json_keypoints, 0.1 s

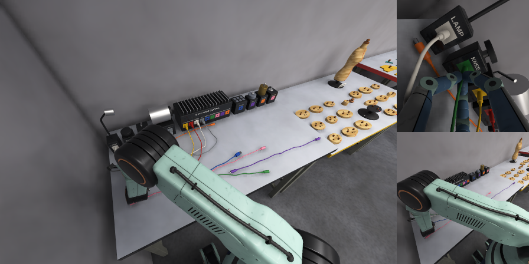R 586 329 47, 99 4 -16, 12 -84 54, 2, tips 0 -10 147, 7 3 148, -8 4 147. Base. Camera 45 181 681, 62 -24 -75, -37 -93 0
{"arm": {"points": [467.5, 325.1, 66.1, 584.7, 338.6, 41.4, 587.2, 320.2, 53.2], "thumb": [0.0, -9.6, 146.9], "index": [7.5, 2.8, 147.5], "middle": [-8.4, 4.1, 147.2]}, "base": [0.0, 0.0, 0.000]}

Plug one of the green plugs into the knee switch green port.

{"arm": {"points": [473.8, 324.8, 66.9, 591.1, 337.4, 43.0, 593.4, 320.7, 53.7], "thumb": [0.0, -4.7, 145.6], "index": [4.7, 2.0, 146.9], "middle": [0.6, -1.9, 143.0]}, "base": [0.1, 0.0, 0.000]}
